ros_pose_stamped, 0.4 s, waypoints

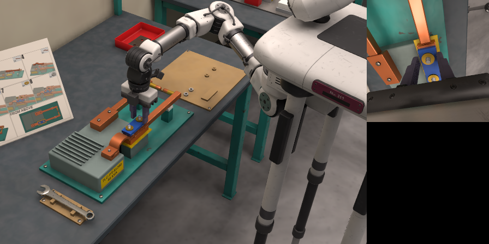R 582 276 983, 0 0 -100, -98 -18 0, 36. Base. Camera -383 1175 2044, 51 -59 -63, -73 -68 5
pose: {position: {x: 0.5824, y: 0.2758, z: 0.9831}, orientation: {x: -0.769, y: 0.639, z: 0.000, w: 0.002}}
gripper: {position: 0.0357}
base: {forward: 0.0000, left: 0.0000, turn_left: 0.000}

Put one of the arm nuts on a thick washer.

pose: {position: {x: 0.5861, y: 0.2591, z: 1.0073}, orientation: {x: -0.780, y: 0.626, z: 0.000, w: 0.002}}
gripper: {position: 0.0277}
base: {forward: 0.0001, left: 0.0000, turn_left: 0.000}
